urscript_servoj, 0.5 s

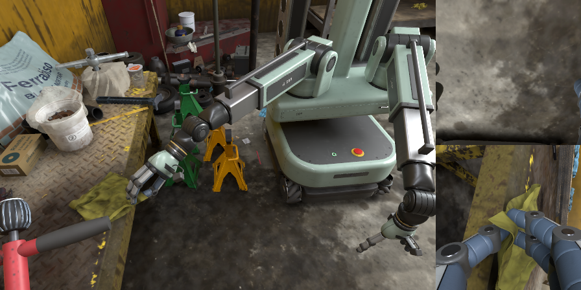R joints 54 85 94 5 -21 -2, 487 -756 463, 55 -71 -44, 23 -38 90, 0, tips 0 -6 147, 12 6 148, -12 7 148. L joints -20 72 157 0 -72 110, 566 -18 196, 0 0 -100, 0 -100 0, 126, tips 0 75 145, 12 -74 147, -12 -74 147. Torso joints 106. Camera 916 -546 1024, -73 3 -68, 8 100 -4
servoj([0.9400, 1.4832, 0.094, 0.0877, -0.3691, -0.0392]) # right
rq_move(255) # right
set_thumb([0.000, -0.006, 0.147]) # right
set_index([0.012, 0.006, 0.148]) # right
set_middle([-0.012, 0.007, 0.148]) # right
servoj([-0.3495, 1.2618, 0.157, -0.0005, -1.2619, 1.9203]) # left
rq_move(0) # left
set_thumb([0.000, 0.075, 0.145]) # left
set_index([0.012, -0.074, 0.147]) # left
set_middle([-0.012, -0.074, 0.147]) # left
set_torso([0.106])

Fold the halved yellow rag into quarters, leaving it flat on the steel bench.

servoj([1.0296, 1.5846, 0.114, 0.3494, -0.5516, 0.4462]) # right
set_thumb([0.000, 0.008, 0.141]) # right
set_index([0.012, -0.003, 0.143]) # right
set_middle([-0.012, -0.004, 0.143]) # right
